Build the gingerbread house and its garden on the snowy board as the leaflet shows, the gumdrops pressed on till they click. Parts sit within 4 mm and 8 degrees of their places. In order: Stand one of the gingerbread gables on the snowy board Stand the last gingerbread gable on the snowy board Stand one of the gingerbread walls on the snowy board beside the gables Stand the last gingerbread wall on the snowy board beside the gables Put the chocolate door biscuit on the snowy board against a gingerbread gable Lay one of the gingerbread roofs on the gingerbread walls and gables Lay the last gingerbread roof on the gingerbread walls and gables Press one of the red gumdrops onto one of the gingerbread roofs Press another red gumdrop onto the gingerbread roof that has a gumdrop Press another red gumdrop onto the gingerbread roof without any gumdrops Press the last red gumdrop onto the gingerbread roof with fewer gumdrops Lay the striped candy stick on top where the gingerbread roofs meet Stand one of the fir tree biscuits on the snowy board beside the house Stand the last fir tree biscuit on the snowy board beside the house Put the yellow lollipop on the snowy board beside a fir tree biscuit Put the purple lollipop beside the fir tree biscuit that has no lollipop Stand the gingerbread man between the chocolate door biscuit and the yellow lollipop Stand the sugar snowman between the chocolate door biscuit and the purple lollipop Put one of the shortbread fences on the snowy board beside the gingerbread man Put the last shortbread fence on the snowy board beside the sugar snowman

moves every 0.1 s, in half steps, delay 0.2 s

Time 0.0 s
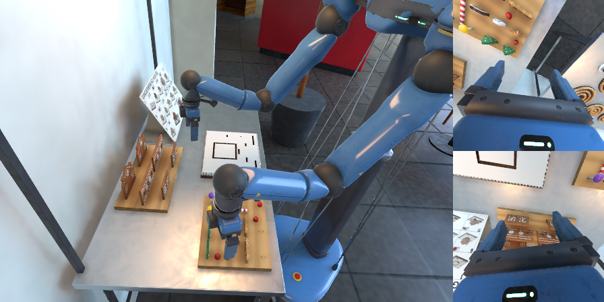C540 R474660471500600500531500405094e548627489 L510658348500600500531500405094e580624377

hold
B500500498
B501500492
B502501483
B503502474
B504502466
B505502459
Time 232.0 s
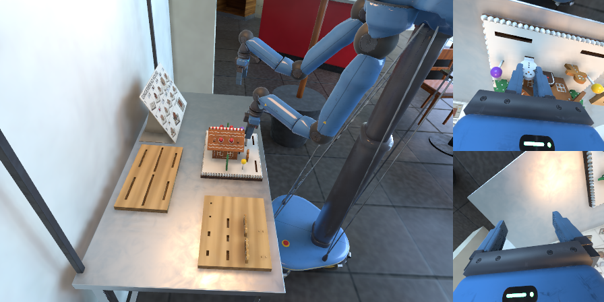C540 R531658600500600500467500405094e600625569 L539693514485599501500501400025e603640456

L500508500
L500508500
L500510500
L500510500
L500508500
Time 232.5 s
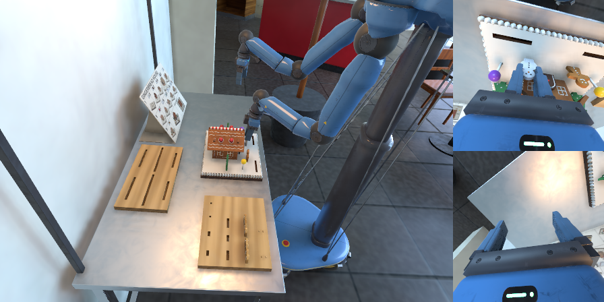C540 R531658600500600500467500405094e600625569 L539696514485599501500501400025e604640456

hold
hold
L500502500500500500515
L500502500500500500512
hold
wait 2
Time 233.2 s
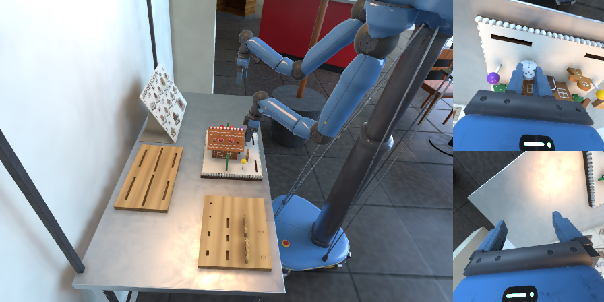C540 R531658600500600500467500405094e600625569 L539697514485599501500501400025e603640456

hold
L502498499
L502490499
L504480498
L506464499
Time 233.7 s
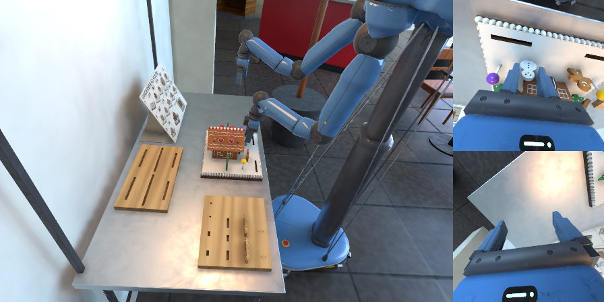C540 R531658600500600500467500405094e600625570 L540697514485599501500501400037e604640456

L509454495499498498500
L510456481496496497500
L515464459495492496500
L519474432494486492500
L518486409492482489500
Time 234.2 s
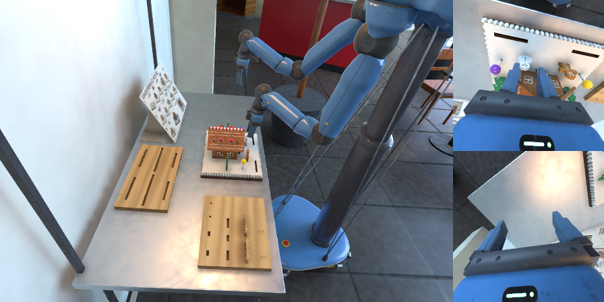C540 R531658600500600500467500405094e600625570 L542687511486599499502499400037e605640455

L514494398492478489500
L512500392493472490500
L505502393495468491500
L497502394498468492500
L490504395502466495500
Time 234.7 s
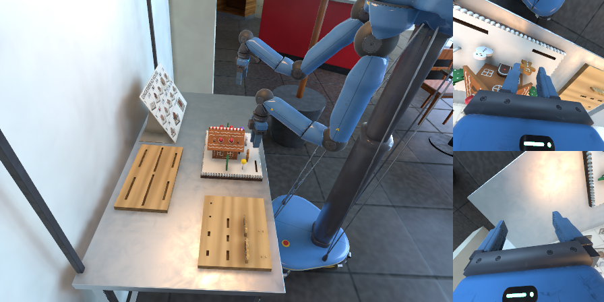C540 R531658600500600500467500405094e600625570 L545684484497600492523492403037e612640447

L487504396503464496500
L484502396504464498500
L482504397502464499500
L481504395500464500500
L483504394501464502500
